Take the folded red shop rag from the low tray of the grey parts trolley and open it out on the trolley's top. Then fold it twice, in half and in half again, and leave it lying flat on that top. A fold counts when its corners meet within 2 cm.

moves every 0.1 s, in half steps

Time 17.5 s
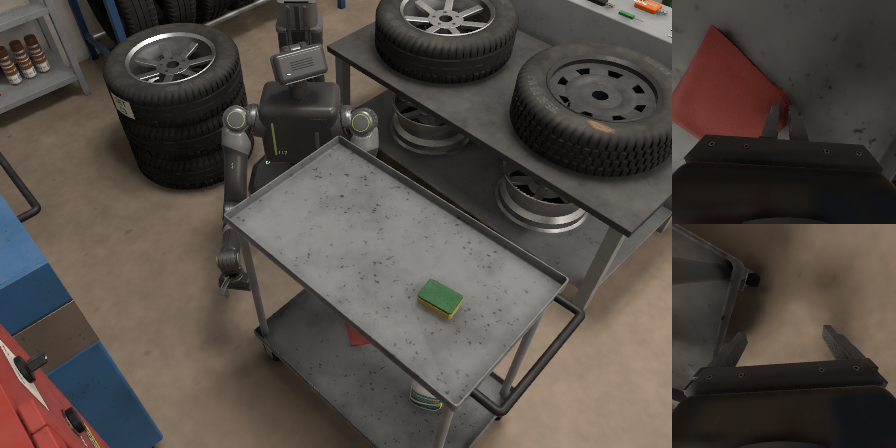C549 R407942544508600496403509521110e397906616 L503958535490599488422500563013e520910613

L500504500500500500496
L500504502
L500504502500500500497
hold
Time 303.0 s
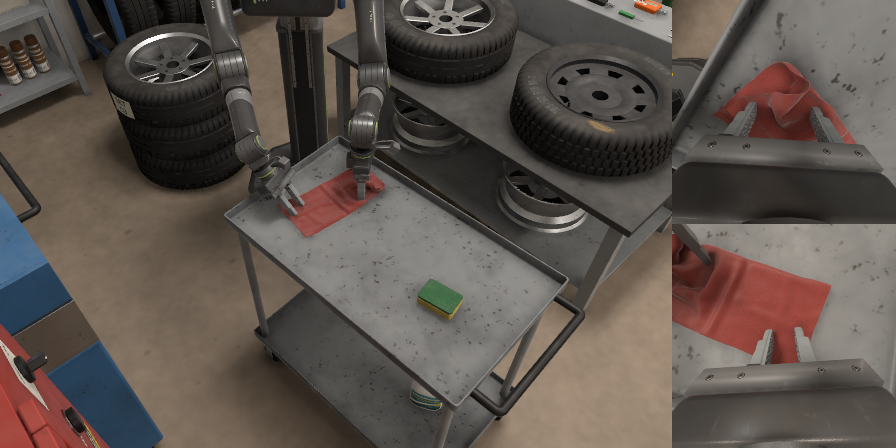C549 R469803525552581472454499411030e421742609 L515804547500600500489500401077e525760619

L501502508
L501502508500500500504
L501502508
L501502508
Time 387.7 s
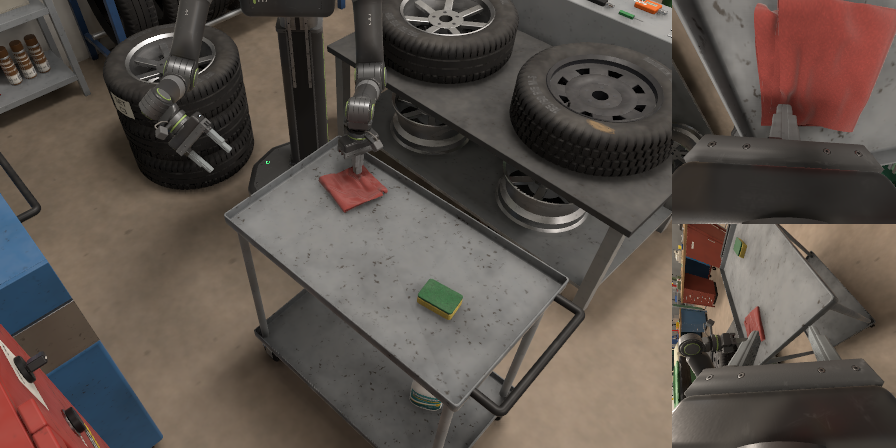C549 R419766536571562466430568478070e379756625 L511803562497600495412495453000e524769634

hold
L500500502
L500502502
hold
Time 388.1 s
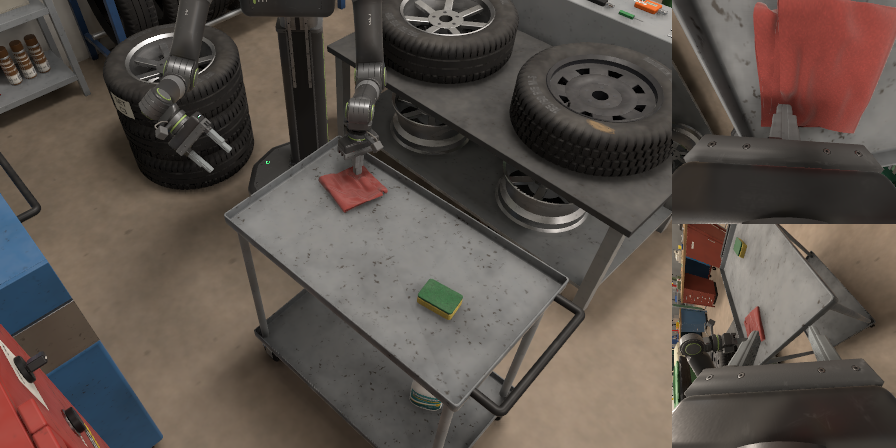C549 R419766536571562466430568478070e379755625 L511804562497600495412495453000e523769634

hold
L500502502
hold
hold
hold
L502502502
hold
hold
hold
L500504502
hold
L500502502
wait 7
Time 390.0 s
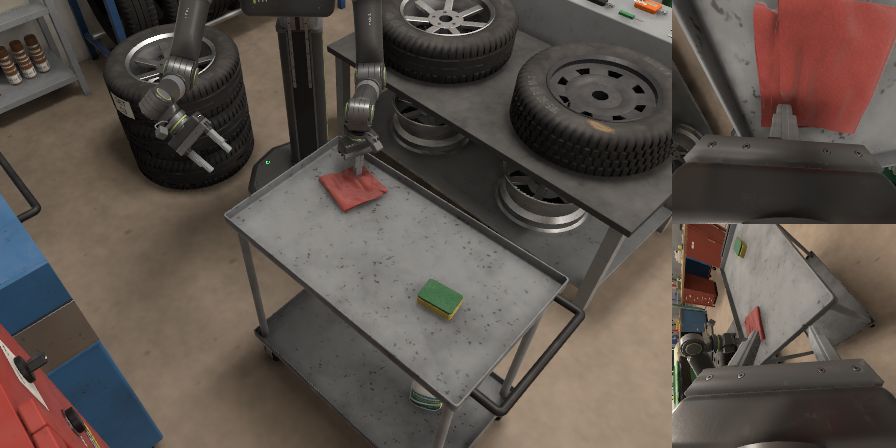C549 R419766536571562466430568478070e379755625 L511804562497600495412495453000e523769634

L502488502500500500510
L500474502500500500520
L498464496498500500500
L493460493496498498540
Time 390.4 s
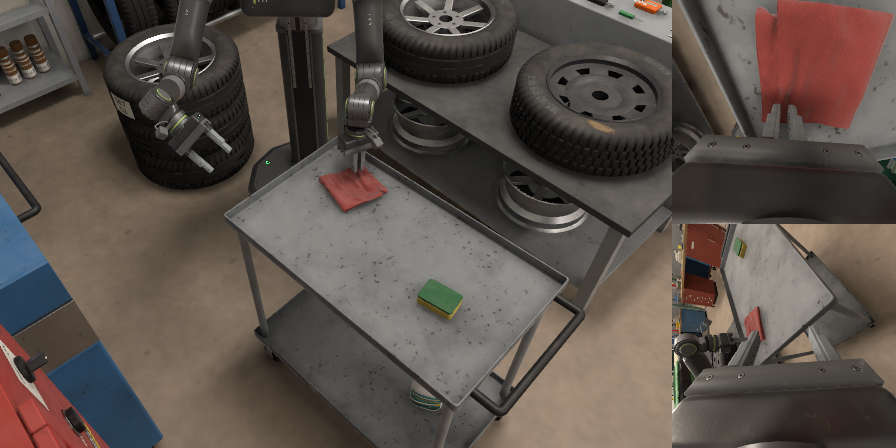C549 R419766536571562466430568478070e379755625 L511799562497600495412495453018e524768633

L487468487496498498528
L482480484494496499538
L482484480494496499500
L484484480494496499525
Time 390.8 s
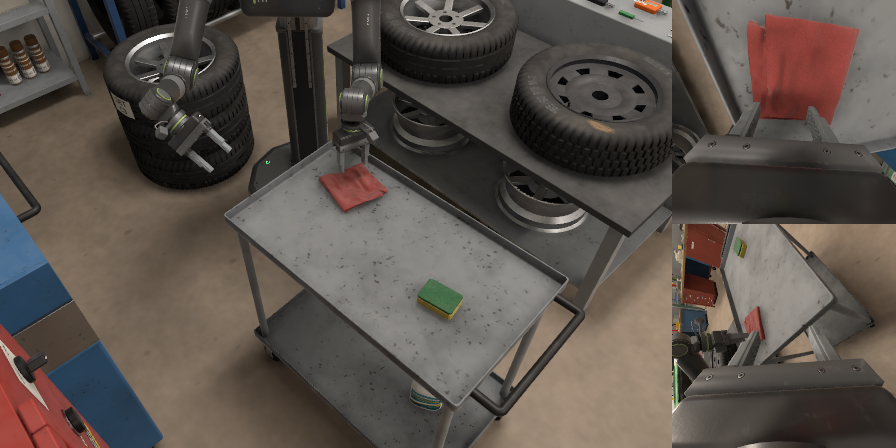C549 R419766536571562466430568478070e379756625 L508794558498600491413494451070e520767630

L484486484494498499500
L489488489496498498500
L493494495
L498498500
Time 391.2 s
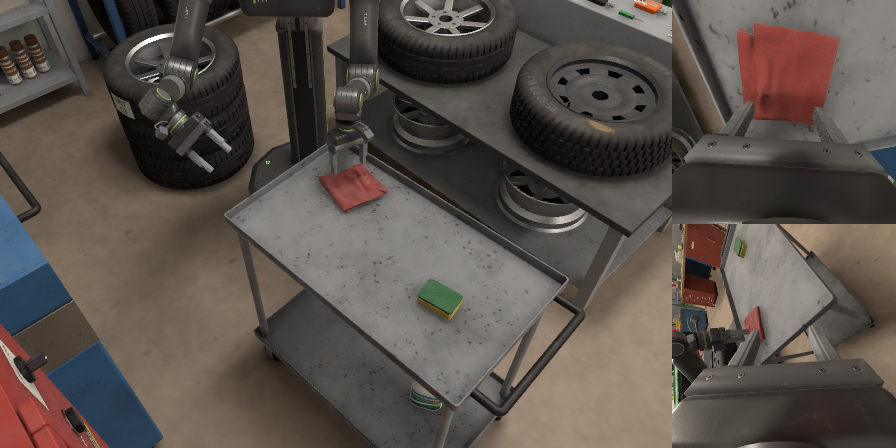C549 R419766536571562466430568478070e379756625 L505792555499599488414493449085e517766628

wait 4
L502500502
hold
hold
hold
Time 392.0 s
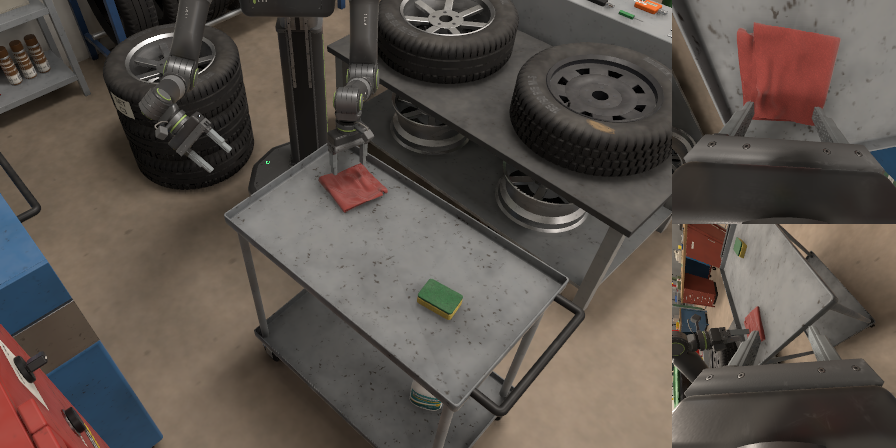C549 R419766536571562466430568478070e379756625 L505792555499599488414493449085e517766628

L496502504500500504517
L491506505501502508500
L487510506501502512500
L485512506502502516500
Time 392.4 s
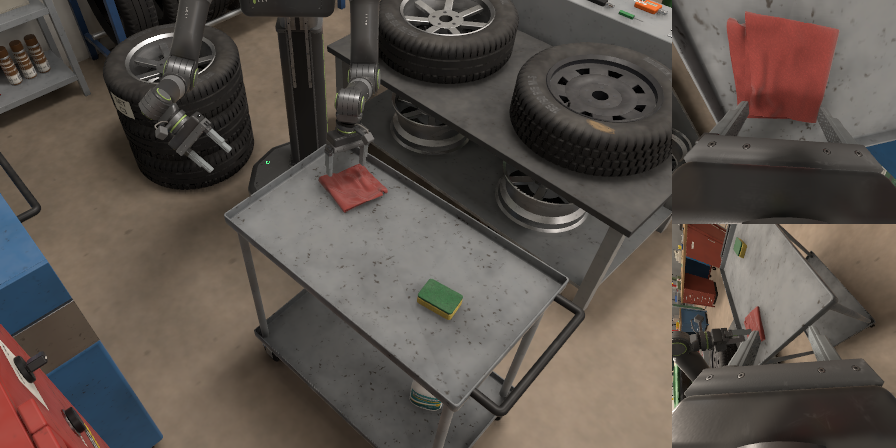C549 R419766536571562466430568478070e379756625 L502794555492599489414488450102e518766629

L485514506502502516500
L485514506502502516500
L491516505
L496516502
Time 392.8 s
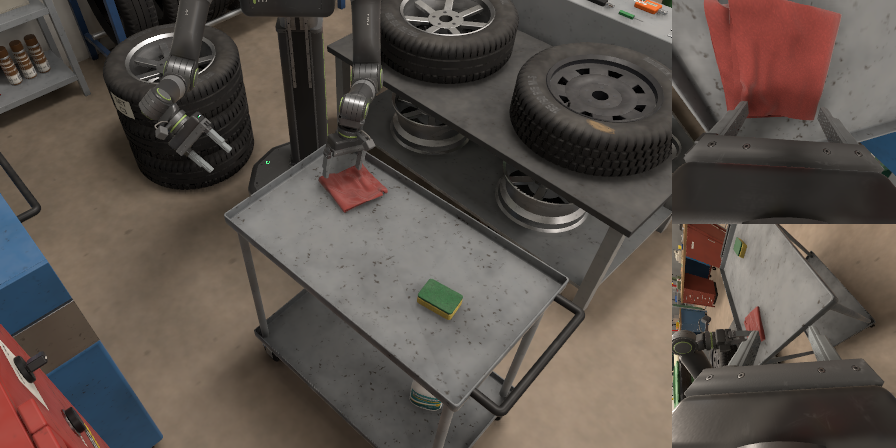C549 R419766536571562466430568478070e379756625 L500798556484598490415481451102e520767630

L498514502
L500512502
hold
hold
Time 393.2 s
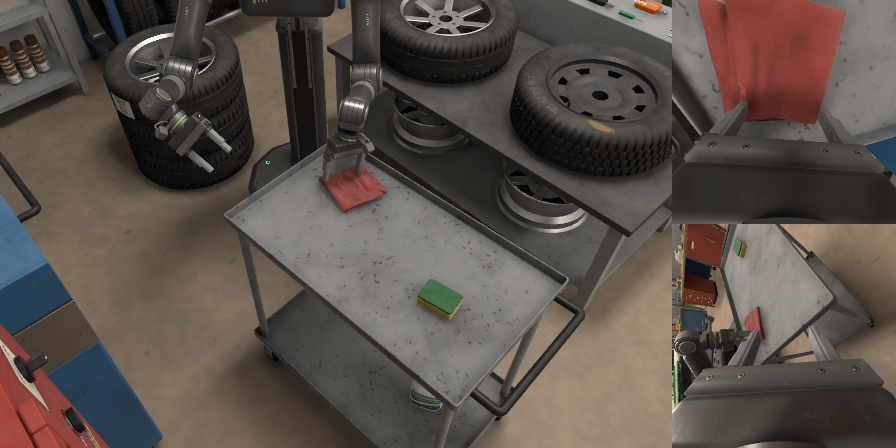C549 R419766536571562466430568478070e379756625 L500800556484598490415481451102e520767631

L500500502
hold
hold
L500500502500502502500
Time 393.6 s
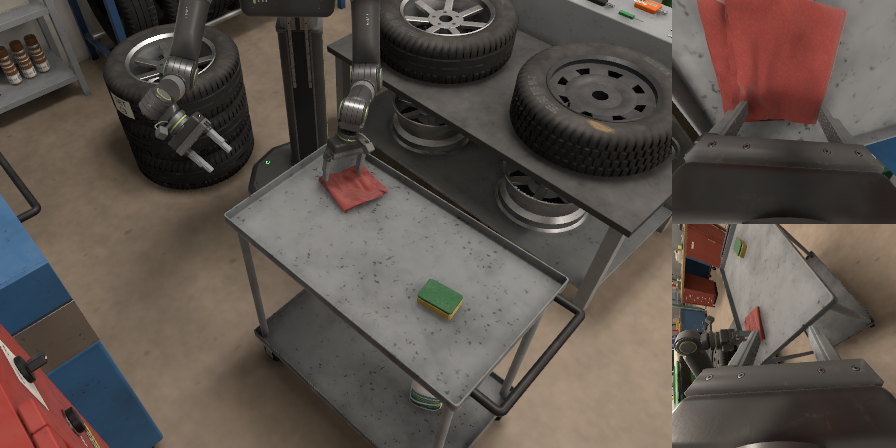C549 R419766536571562466430568478070e379756625 L500800556483598490415481451102e520767631

L500502502
L502504502
L500504502
L500504502
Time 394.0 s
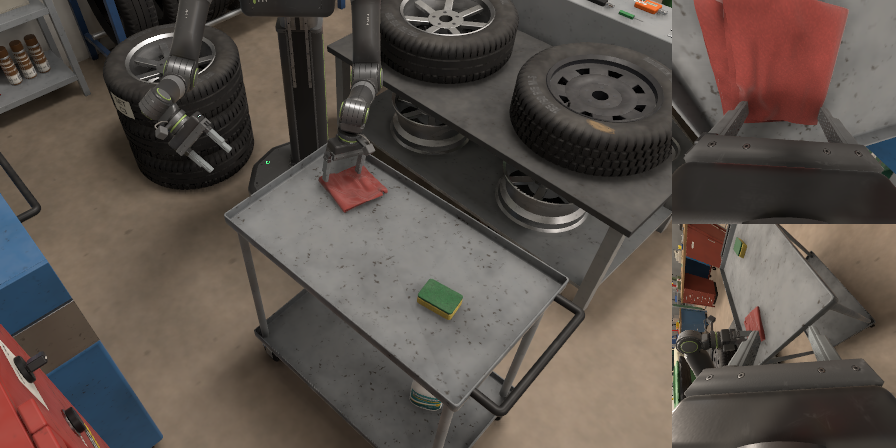C549 R419766536571562466430568478070e379755625 L500801556483598490415480452102e520767631

L500506502500500500496
L500506502500500498500
L500506502502500496492
L502506504
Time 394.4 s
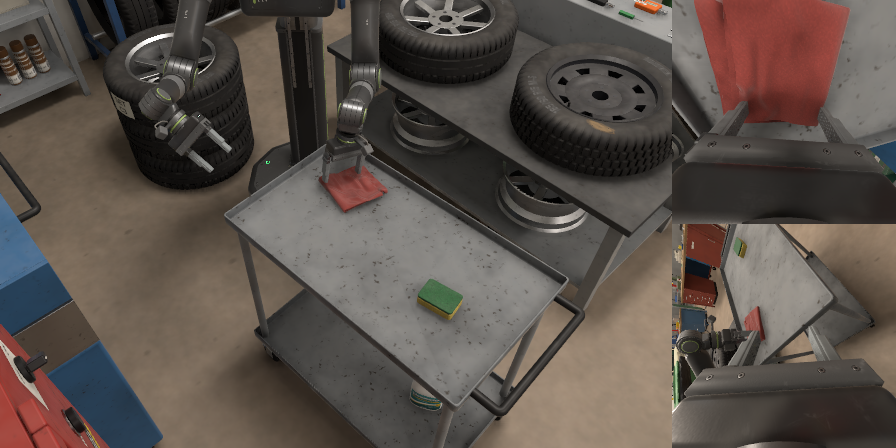C549 R419766536571562466430568478070e379755625 L500801556485599491414483452101e519767630

L504506504502500498488
L507506505502500498500
L505506506502500498484
L504506504502500496500
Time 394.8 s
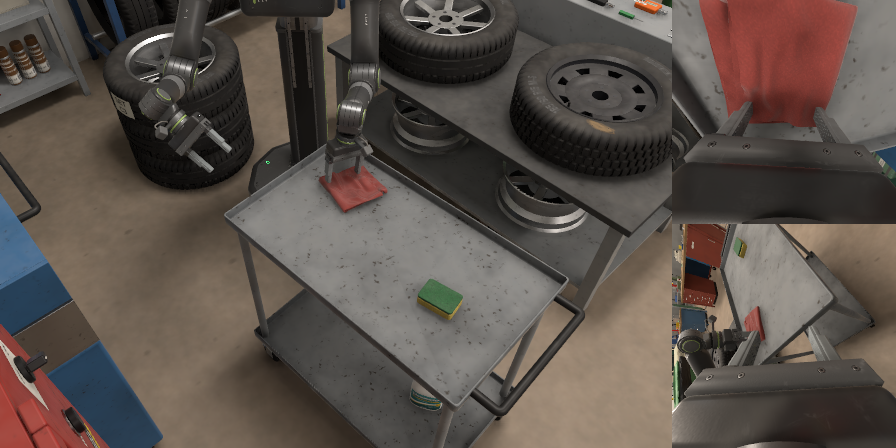C549 R419766536571562466430568478070e379755625 L501802557488599493414487451085e519767630

L504504504502500496493
L504504504504498496500
L502504504504500496500
L504504504503500494500
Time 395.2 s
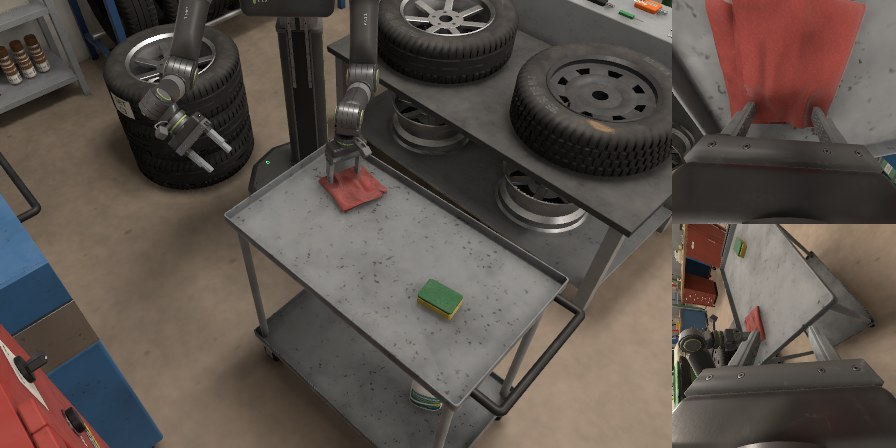C549 R419766536571562466430568478070e379755625 L501803557493600496413492451082e517767629

L504506504503500494500
L502504504504500496500
L500504504504500496500
L500504502502500496500
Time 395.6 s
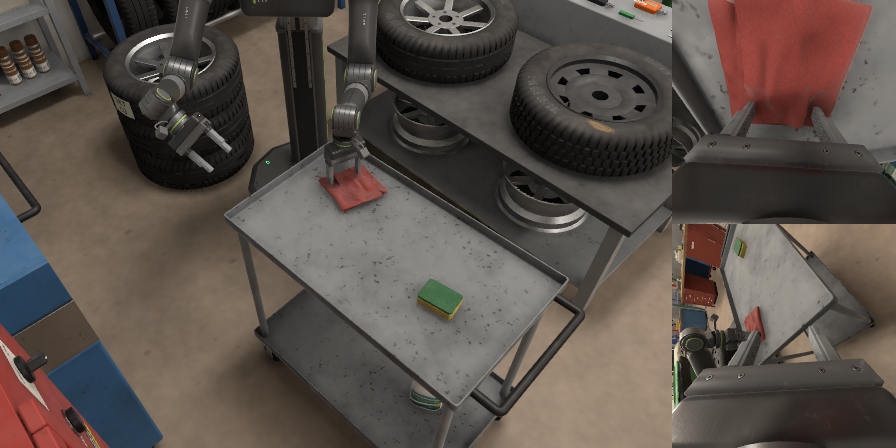C549 R419766536571562466430568478070e379756625 L501803557497600499413497451082e516766628

L502504502502500496500
hold
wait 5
L502506502
L500506502500498500505
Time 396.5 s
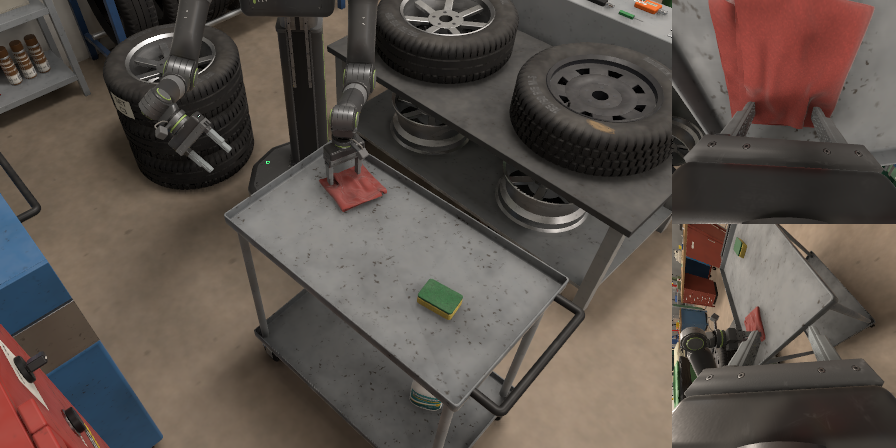C549 R419766536571562466430568478070e379755625 L502804557498600499413498451082e515766628

hold
hold
hold
hold
hold
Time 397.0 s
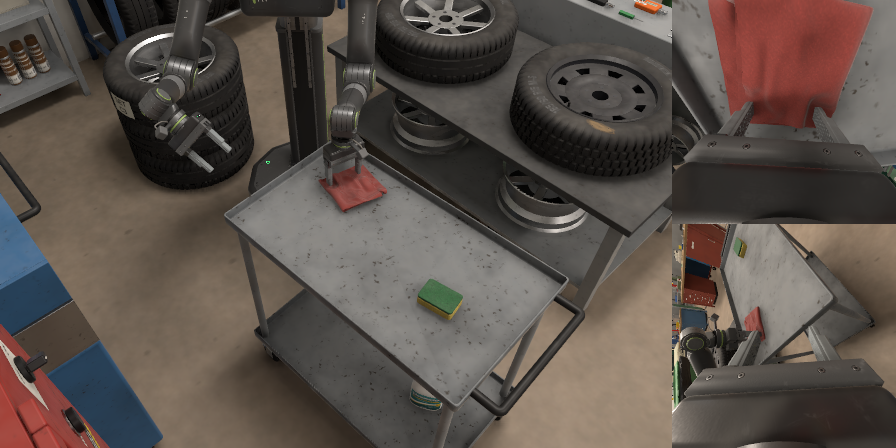C549 R419766536571562466430568478070e379755625 L501804557498600499413498450086e515766628

L502504504500500500504
L500506502
L498506502500500500504
L498506502
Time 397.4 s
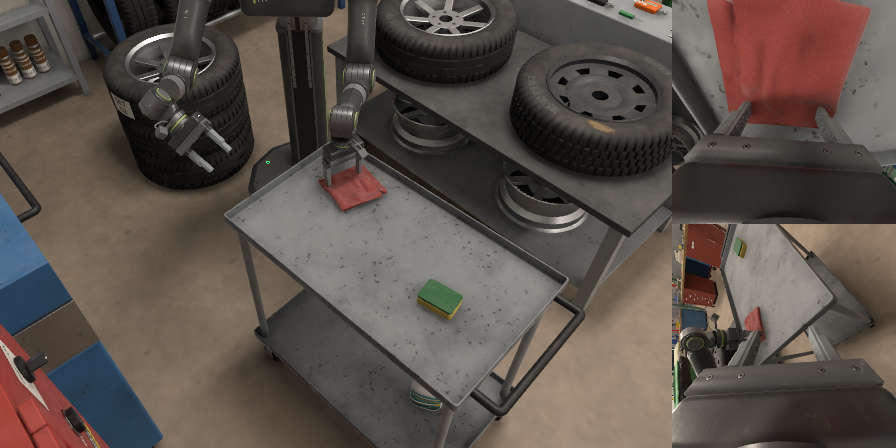C549 R419766536571562466430568478070e379755625 L501804557499600499413498450093e514766627

L498506500500500500504
hold
L498506500
L496504500
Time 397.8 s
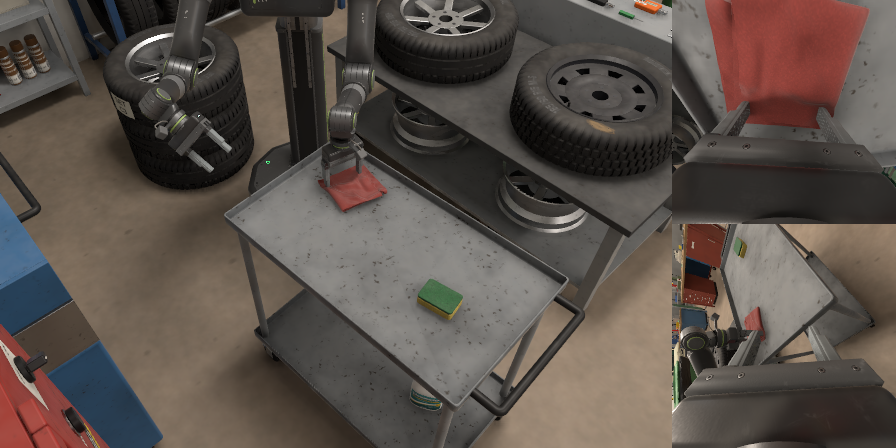C549 R419766536571562466430568478070e379755625 L501804556499600499413499450097e514765627

L496506500
hold
hold
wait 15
L500506502498500504500
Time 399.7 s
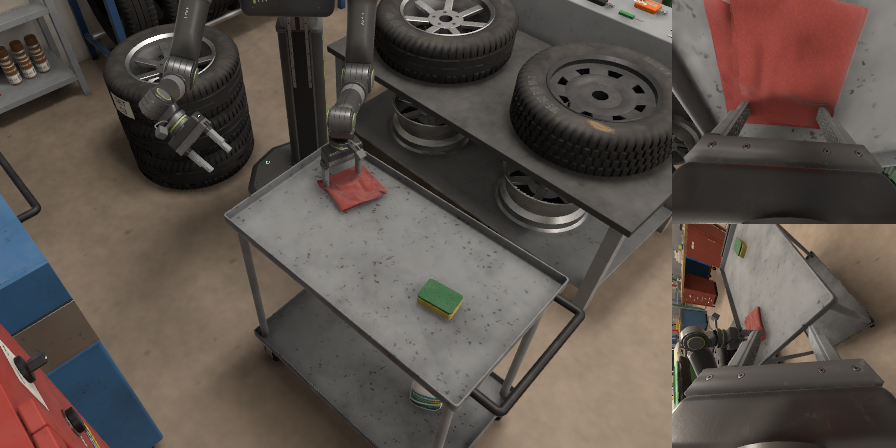C549 R419766536571562466430568478070e379755625 L500804556500600499413499450097e513765627

L498504502497500506500
L498502502497500508495
L500502502497500508500
L500504502497500506490
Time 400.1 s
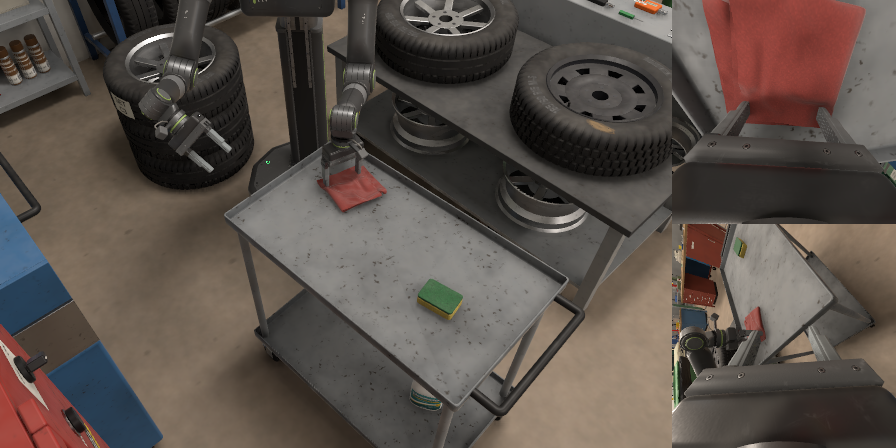C549 R419766536571562466430568478070e379755625 L500803556496600498413496450097e515766627

L502506504
L504506504498500504490
L504504504498500504497
L504504504498500502493
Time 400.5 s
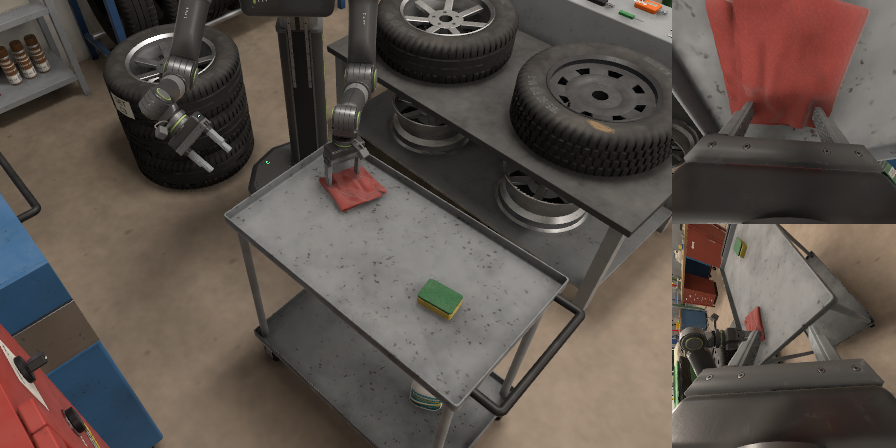C549 R419766536571562466430568478070e379755625 L501803556495600498413494450085e516766628

L505504506
L505504506498500502496
L507506505
hold
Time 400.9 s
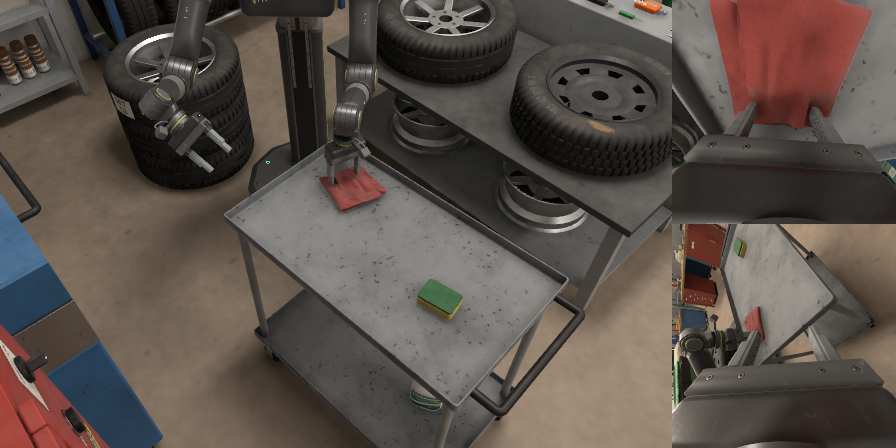C549 R419766536571562466430568478070e379755625 L501803557495600497413494450076e516766629

L507504505
hold
hold
L502506504500500500500
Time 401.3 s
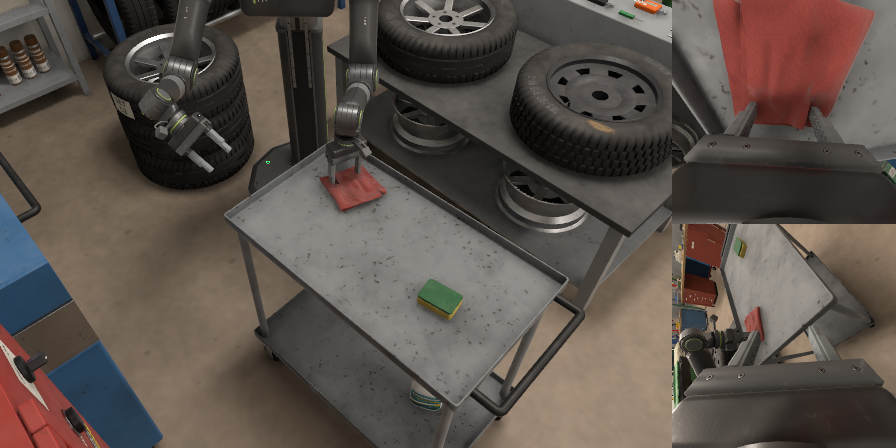C549 R419766536571562466430568478070e379755625 L502803557495600497413494450076e517766629

L502506504502500498500
L500506502502500498500
L500504502502500496500
L500504504502500496500
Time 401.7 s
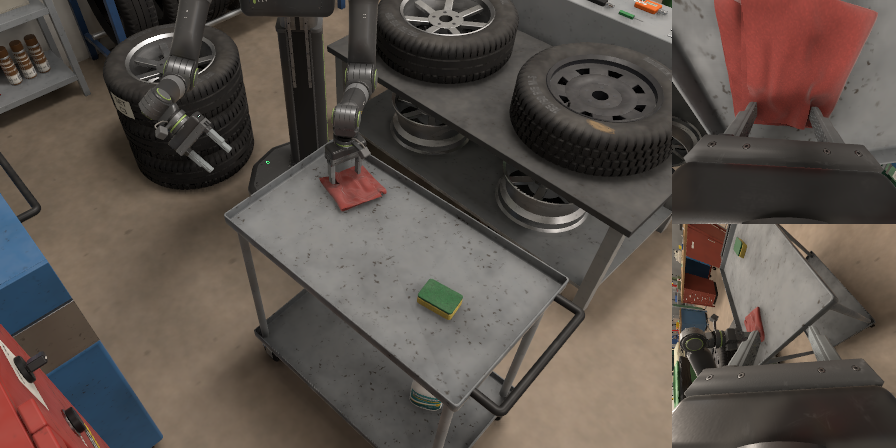C549 R419766536571562466430568478070e379755625 L502803557498600499413497450076e516766628

L500504502502500500500
hold
hold
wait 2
L502502504500500500505
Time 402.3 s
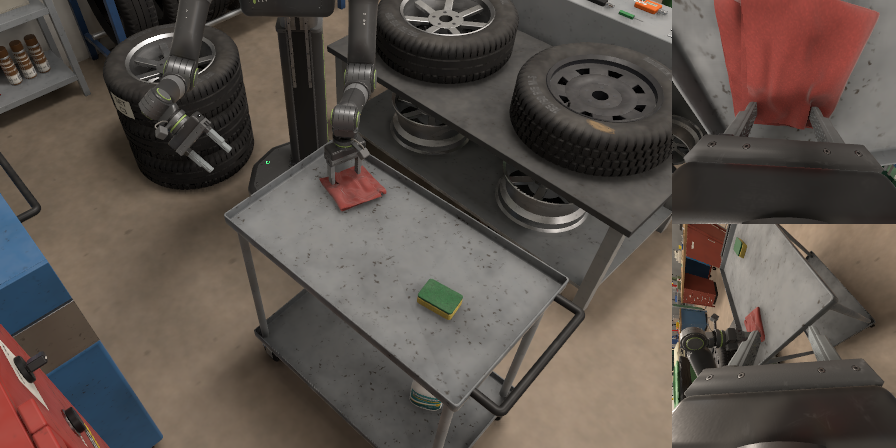C549 R419766536571562466430568478070e379755625 L502803557498600500413498450076e516766628

L504502504500500498500
L504504504500500498509
L502504504500498498500
L505502506500496500512
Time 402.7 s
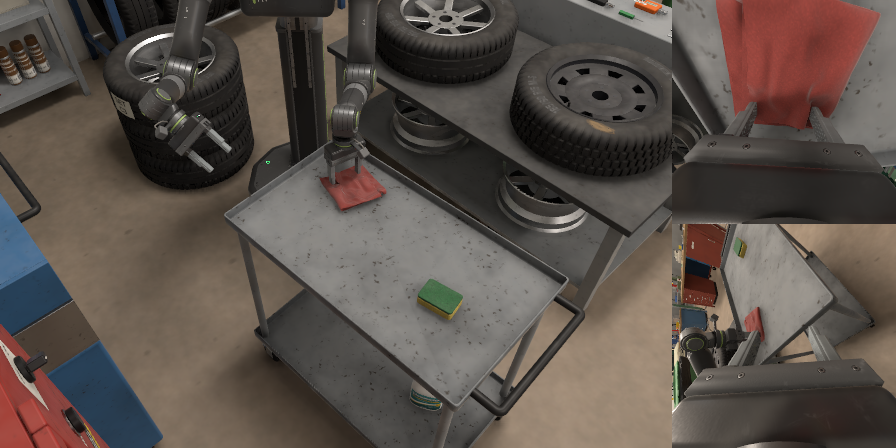C549 R419766536571562466430568478070e379755625 L502803557499600499414499450076e515766628

L505502508500496500500
L507504507500496498516
hold
L505502506500496500500
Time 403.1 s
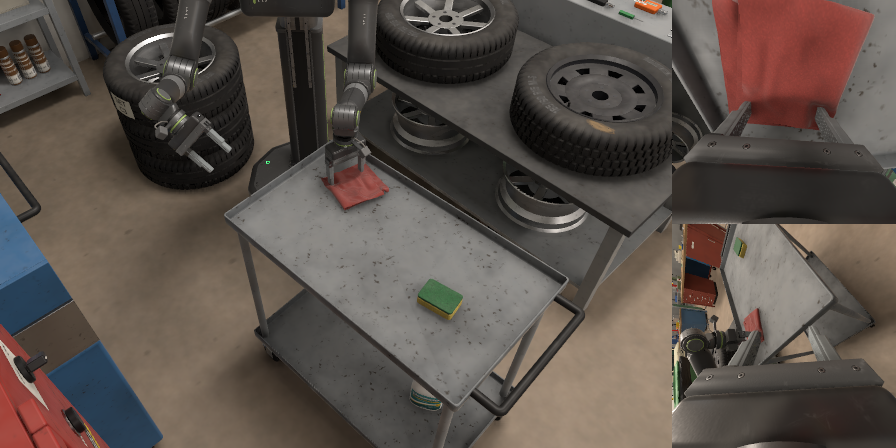C549 R419766536571562466430568478070e379755625 L503804558500600499415499447093e515766629

L505502508
L505504506
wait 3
L502502504
hold
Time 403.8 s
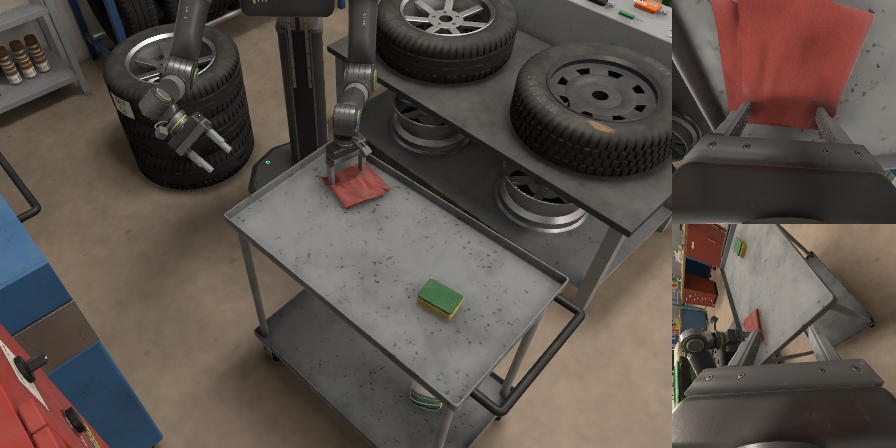C549 R419766536571562466430568478070e379755625 L503804559500600499415499447093e516767629

hold
L502502502
hold
L502502502498498502500
L502502502497498506500
L502502502497500506495
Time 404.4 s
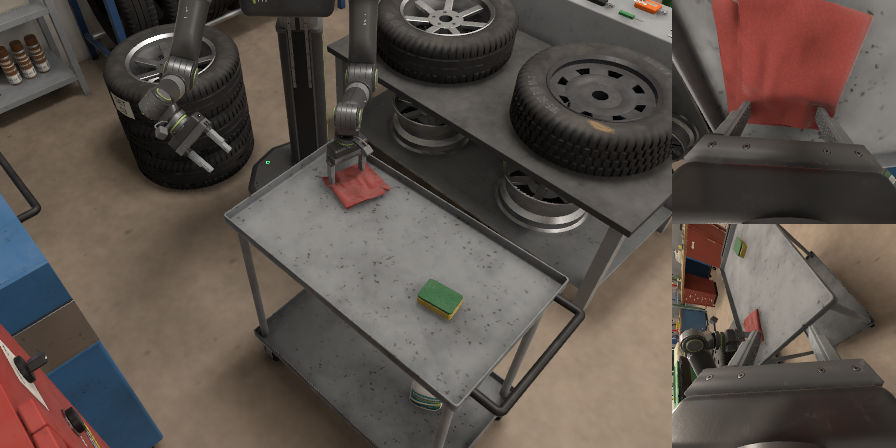C549 R419766536571562466430568478070e379755625 L504803559498600499416498446093e517767630

L502502502497500506500
L502504504497500506490
L502504504
L502506504498500502497
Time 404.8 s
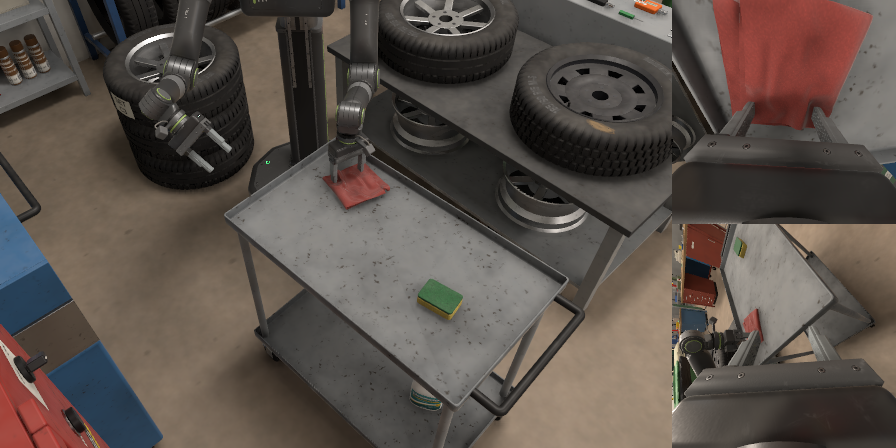C549 R419766536571562466430568478070e379755625 L504803559495600497416494446083e518767630

L505506506
L505506506498500502497
L507506505
L507506505
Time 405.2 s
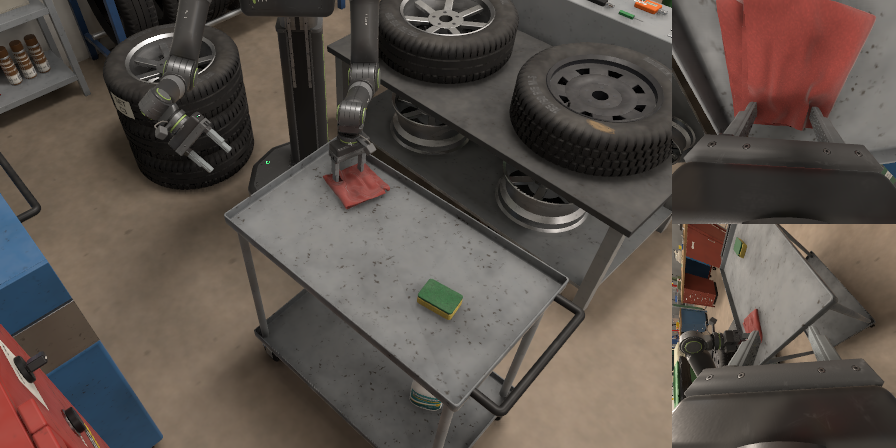C549 R419766536571562466430568478070e379755625 L505803559495600496416494446077e519768631

L507506505
L505506506
hold
L502506504502500500500
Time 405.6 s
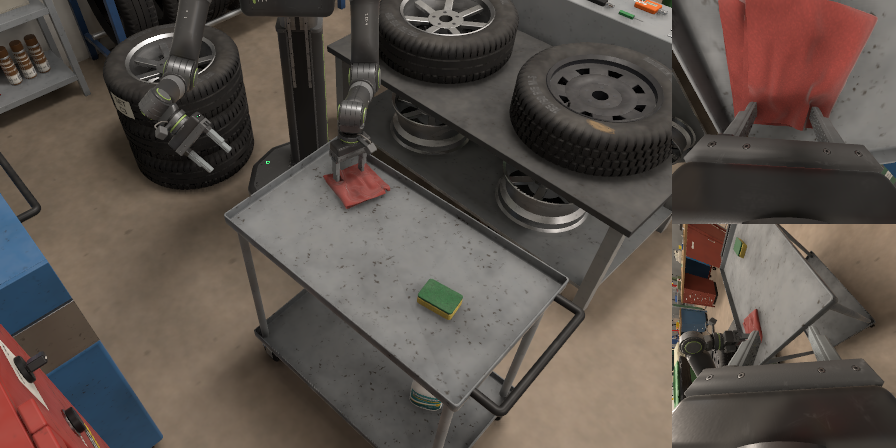C549 R419766536571562466430568478070e379755625 L505803560495600497416494446077e519768631

L502506504504500498500
L502506504504500496500
L502506504502500496500
L502504502502500496500
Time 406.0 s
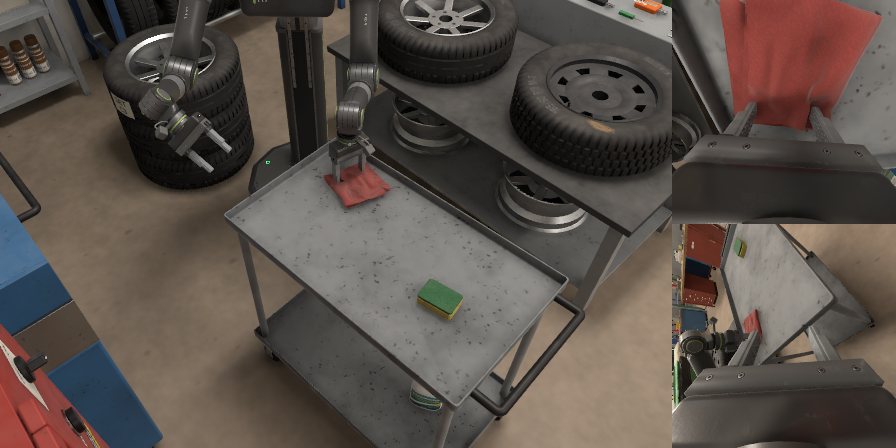C549 R419766536571562466430568478070e379755625 L505804560499600499416499446077e518767630

L500504502504500496500
hold
hold
L502504504
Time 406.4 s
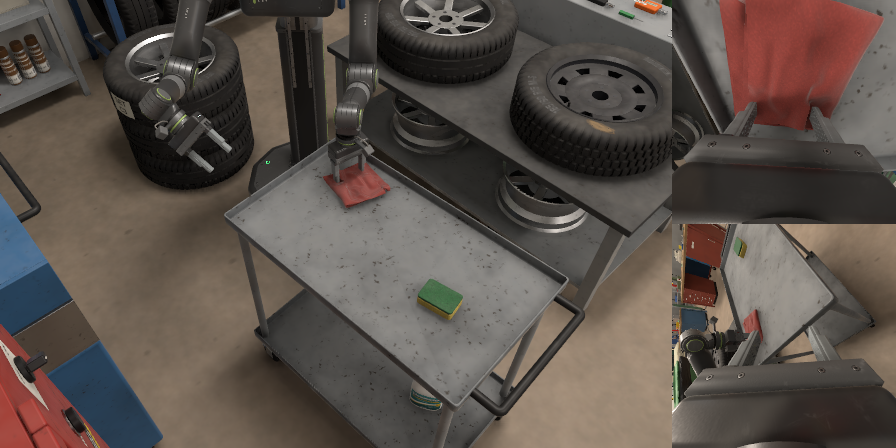C549 R419766536571562466430568478070e379755625 L505804560500600500416500446077e517767630

hold
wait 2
L502504502502498498504
L500504502
L500504502500500498508
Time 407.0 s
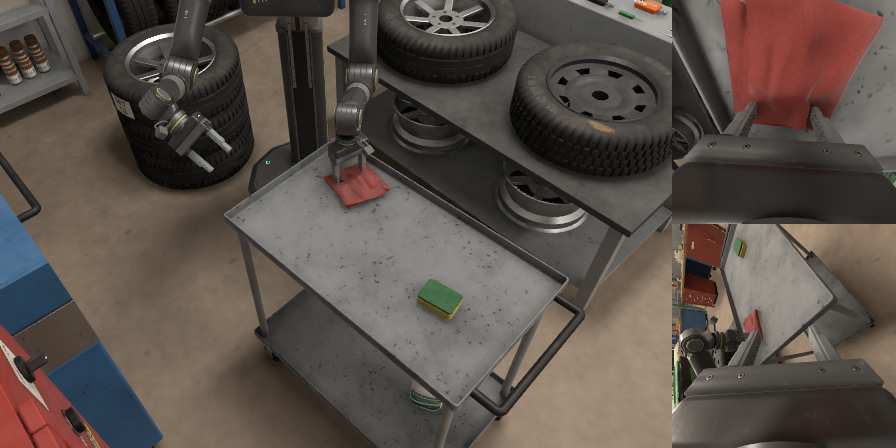C549 R419766536571562466430568478070e379755625 L505804560501600501416501446081e517767630

L500504502
L498504500
L496504500502500500500
L498504500
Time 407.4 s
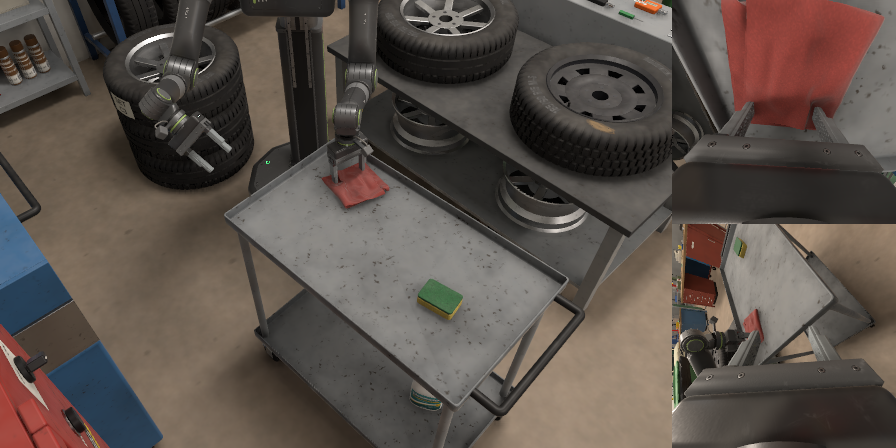C549 R419766536571562466430568478070e379755625 L505804560501600500416501446085e516767629

hold
hold
hold
L500504502500500498504
hold
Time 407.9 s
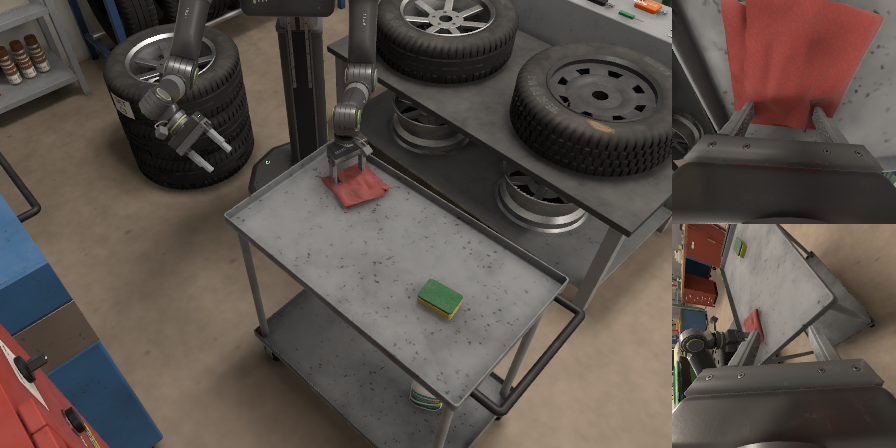C549 R419766536571562466430568478070e379755625 L504804559501600500416501446085e516767629

L500506502500500500507
L500506502
L498504500502500500504
hold
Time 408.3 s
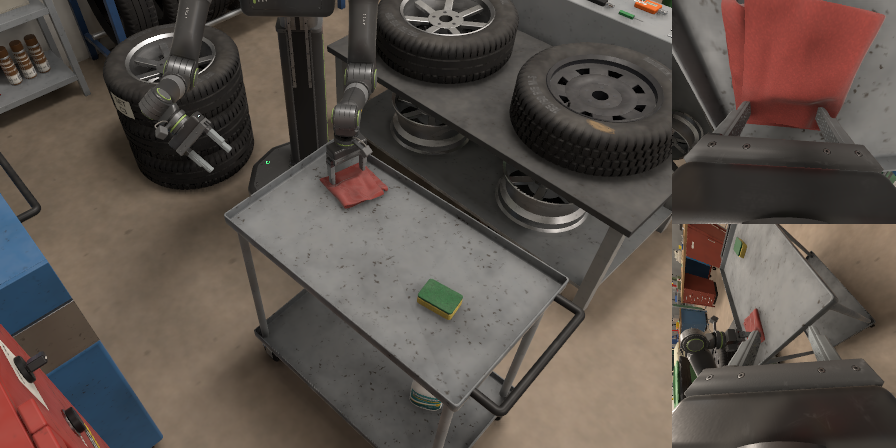C549 R419766536571562466430568478070e379755625 L504804559501600501416501446095e516766629

L498504500
L498504500
L498504500
hold
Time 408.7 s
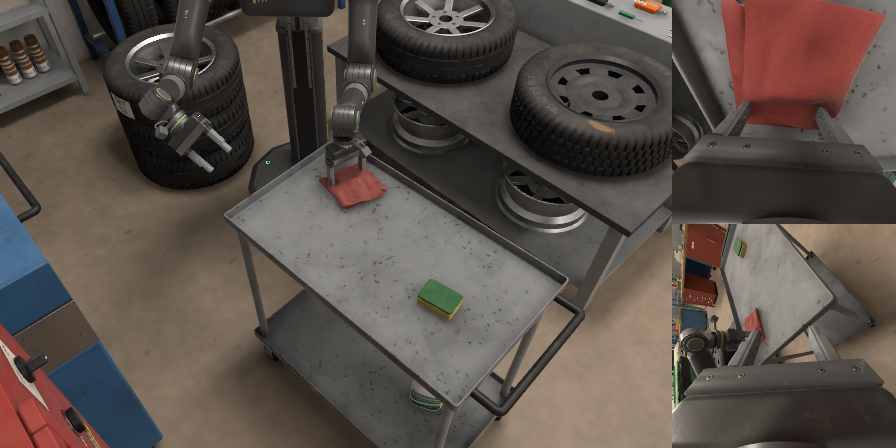C549 R419766536571562466430568478070e379755625 L503804559501600501416501446095e515766628

hold
hold
L500494502
L500484502
L500472502
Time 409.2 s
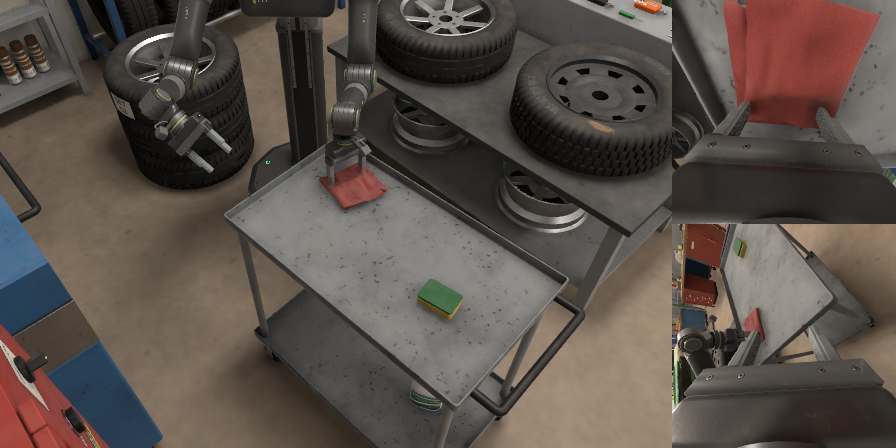C549 R419766536571562466430568478070e379756625 L503802559501600501416501446095e515766628

L502464500498500500503
L510464483
L520470464498502502505
L527478449496504504500
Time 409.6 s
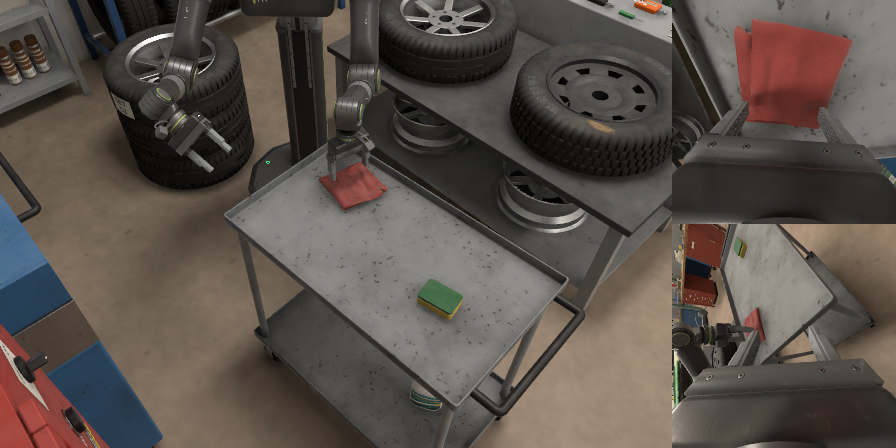C549 R419766537571562466430568478070e379756625 L505795554500600500415500447100e518763623

L528484443497504506500
L528486443497502506500
L526486447496502504504
L523486455496504504500
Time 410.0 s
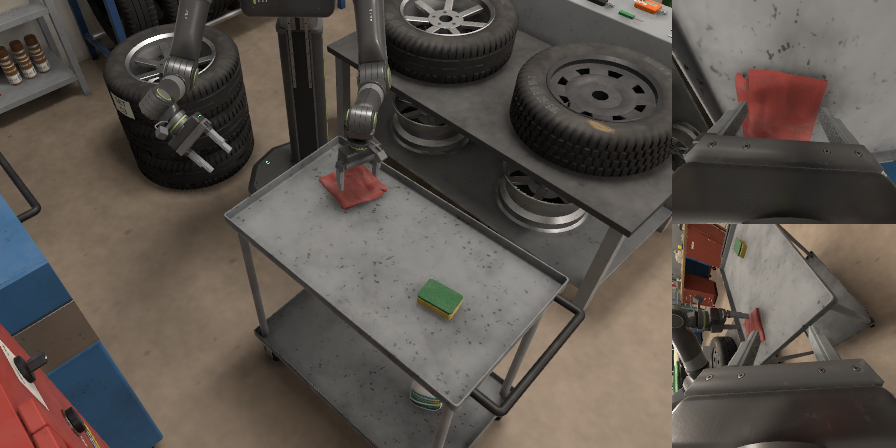C549 R419766536571562466430568478070e379756625 L512792540495600498414495449104e525755613

L518488466
L510492481
L502498496498500500500
L500498502
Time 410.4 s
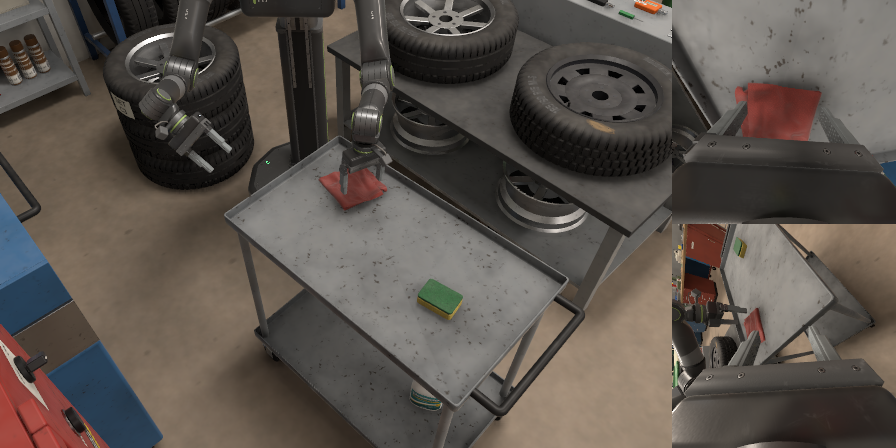C549 R419766536571562466430568478070e379756625 L514791536494600497414494450104e527752609

hold
hold
hold
L500508502500500500486
L500520502
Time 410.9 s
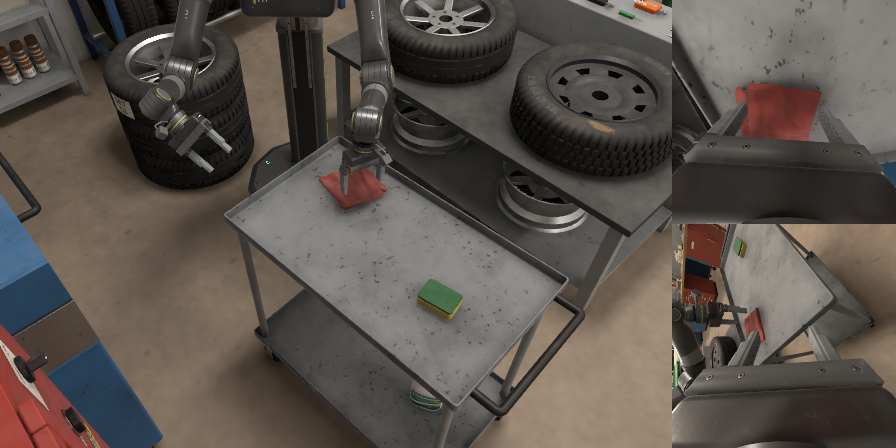C549 R419766536571562466430568478070e379756625 L514791536494600496414493450104e527752609

L500526502
L502526500
L502524500
L500522502
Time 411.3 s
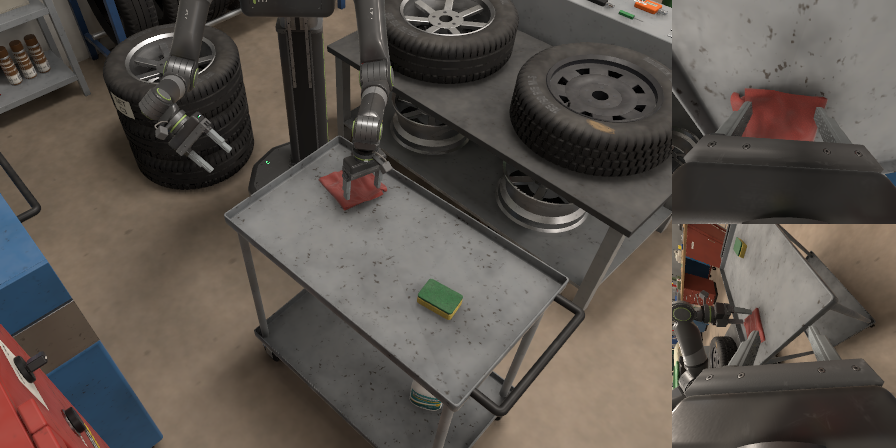C549 R419766536571562466430568478070e379756625 L514797536494600497414494450090e527753610

L498518504
L498512504
L500506502
hold
